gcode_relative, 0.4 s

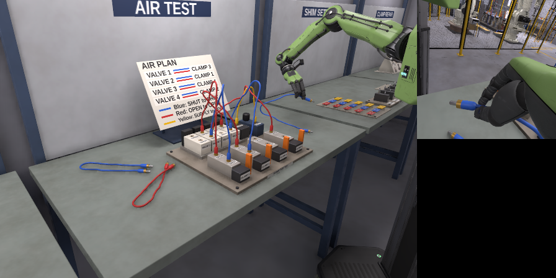R 366 -370 1017, -34 24 -91, 4 97 24, 0, tips 20 39 125, 21 57 126, 6 32 89, -10 43 110. Base. Camera 696 978 1361, 8 -92 -39, -100 -9 0

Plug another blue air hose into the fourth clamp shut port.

G91 G1 X0.2 Y0.1 Z25.7
